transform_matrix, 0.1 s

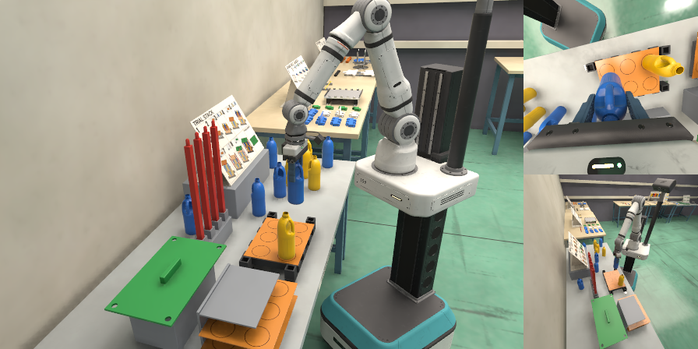R 438 -103 275, 0 0 -100, 85 53 0, 54. Base. Camera 1151 886 868, -45 -78 -43, -85 52 -5
matrix: -0.532 0.847 -0.002 0.438 0.847 0.532 -0.003 -0.103 -0.001 -0.004 -1.000 0.275; gripper: 0.054
base: 0.000 0.000 0.000

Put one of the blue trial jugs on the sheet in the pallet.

matrix: -0.631 0.776 -0.002 0.462 0.776 0.631 -0.003 -0.074 -0.001 -0.004 -1.000 0.257; gripper: 0.050
